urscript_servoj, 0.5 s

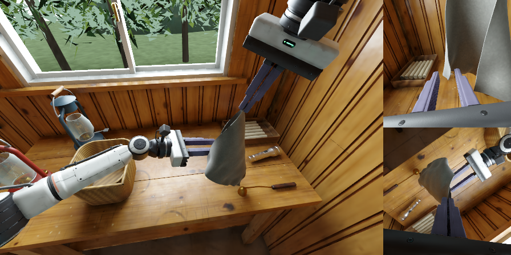R joints 130 50 -99 108 113 -87 101, 442 -184 369, 26 15 -95, 63 73 28, 2. L joints 57 23 -76 83 124 -27 112, 514 -141 153, 14 -96 -25, -99 -15 0, 34. Torso joints 400. Camera 154 -11 558, 76 -10 -64, -13 -99 0
servoj([2.2727, 0.8728, -1.7289, 1.8909, 1.9756, -1.5250, 1.7568]) # right
rq_move(251) # right
servoj([0.9931, 0.4061, -1.3192, 1.4436, 2.1689, -0.4698, 1.9468]) # left
rq_move(187) # left
set_torso([0.400])

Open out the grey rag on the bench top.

servoj([2.2728, 0.8730, -1.7288, 1.8911, 1.9756, -1.5248, 1.7584]) # right
rq_move(255) # right
servoj([0.9955, 0.4063, -1.3213, 1.4450, 2.1672, -0.4676, 1.9506]) # left
rq_move(233) # left
